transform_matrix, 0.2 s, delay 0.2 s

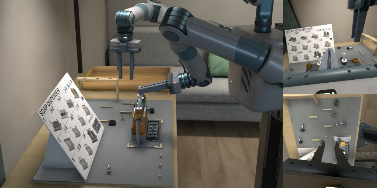R 518 -330 1068, 0 0 -100, -87 50 0, 40. L 490 -176 1054, 90 -35 -26, -35 -94 2, 7. Base. Camera 932 1351 1661, -26 -89 -37, -96 28 -1
right matrix: -0.500 -0.866 0.005 0.518 -0.866 0.500 0.002 -0.330 -0.004 -0.003 -1.000 1.068; gripper: 0.040
left matrix: 0.250 -0.353 0.902 0.490 -0.070 -0.935 -0.347 -0.176 0.966 0.024 -0.258 1.054; gripper: 0.007
base: 0.000 0.000 0.000

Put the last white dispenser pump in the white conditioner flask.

right matrix: -0.500 -0.866 0.004 0.518 -0.866 0.500 0.002 -0.331 -0.004 -0.003 -1.000 1.068
left matrix: 0.250 -0.354 0.901 0.491 -0.071 -0.935 -0.347 -0.177 0.966 0.023 -0.259 1.023; gripper: 0.000
